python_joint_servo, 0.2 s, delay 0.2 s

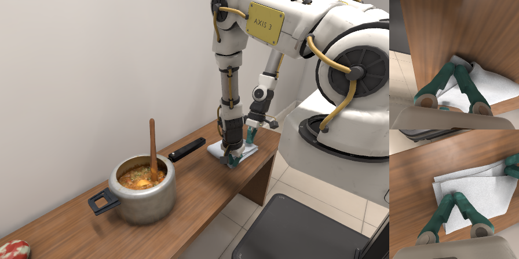R joints 23 62 19 120 -8 4 -4, 353 -128 45, 0 29 -96, 0 96 29, 0. L joints -12 65 12 113 -23 -1 -50, 343 7 19, 0 -21 -98, 100 0 0, 1. Torso joints 430. Camera 54 533 488, 59 -64 -49, -74 -67 -1
right.servo_j([0.393, 1.074, 0.338, 2.093, -0.146, 0.064, -0.072])
right.gripper.move(0.000)
left.servo_j([-0.202, 1.132, 0.215, 1.969, -0.405, -0.010, -0.874])
left.gripper.move(0.001)
torso.move(0.430)

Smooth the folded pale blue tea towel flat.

right.servo_j([0.309, 0.964, 0.328, 2.135, -0.133, 0.108, -0.045])
right.gripper.move(0.012)
left.servo_j([-0.188, 0.935, 0.181, 2.144, -0.404, -0.024, -0.868])
left.gripper.move(0.012)
